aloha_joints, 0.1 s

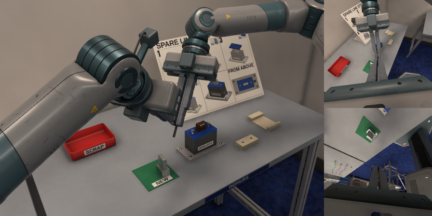R joints 113 53 -101 112 -39 62 123, 498 -121 204, -18 68 -71, -97 -26 0, 4. L joints 90 27 -60 125 -91 74 25, 484 -68 250, 18 -68 -71, -97 -26 0, 4. Torso joints 605. Base. Camera 122 359 586, 57 -65 -49, -77 -64 -5
[1.568, 0.475, -1.040, 2.183, -1.588, 1.288, 0.441, 0.03, 1.964, 0.929, -1.770, 1.952, -0.684, 1.090, 2.155, 0.03, 0.605, 0.000, 0.000, 0.000]

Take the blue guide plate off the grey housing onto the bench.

[1.567, 0.474, -1.039, 2.182, -1.586, 1.288, 0.439, 0.00, 1.962, 0.928, -1.771, 1.954, -0.684, 1.087, 2.155, 0.35, 0.605, 0.000, 0.000, 0.000]
